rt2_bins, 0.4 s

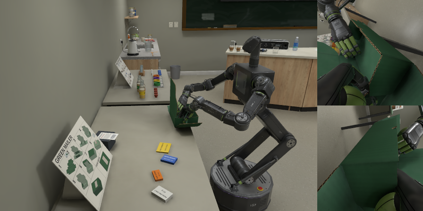R 544 -140 818, 67 2 -74, 2 100 5, 73, tips 15 -6 124, 21 82 126, 4 83 125, -12 83 121, -28 103 103. L 538 94 843, 47 1 -88, 7 100 4, 0, tips 15 -39 124, 22 -51 126, 5 -50 125, -12 -48 121, -28 -49 109. Base. Camera 895 1636 1610, -11 -92 -38, -99 12 -1

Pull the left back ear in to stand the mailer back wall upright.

0 128 128 122 128 128 128 78 128 128 128 128 126 128 128 123 128 128 123 128 128 128 128 128 128 128 128 128 128 255 128 128 128 128 129 127 128 129 128 128 128 128 128 128 128 128 128 128
